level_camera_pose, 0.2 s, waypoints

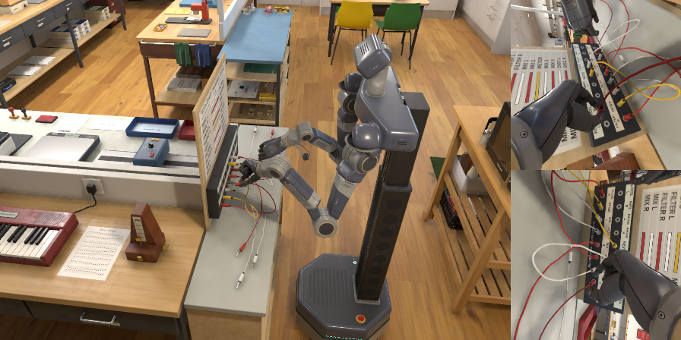R 32 1074 1497, -45 71 54, -77 -1 -63, 13, tips 15 27 124, 15 66 125, 6 44 74, -10 40 66, -21 39 59. L -62 1010 1235, -71 71 -4, 4 -1 -100, 1, tips 17 -36 123, 16 -58 125, 7 -45 62, -10 -43 56, -22 -41 51. Base. Camera 1222, 0 61 79, 100 1 0
R508769624455571554423499437013t500500500i500500500m500500500r500500500l500500500 L485753559429571496504499400001t500500500i500500500m500500500r500500500l500500500 B500500500

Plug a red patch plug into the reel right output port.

R515771648474571565407500463013r500500499 L482761566429570509487500401000t500486495i503515494
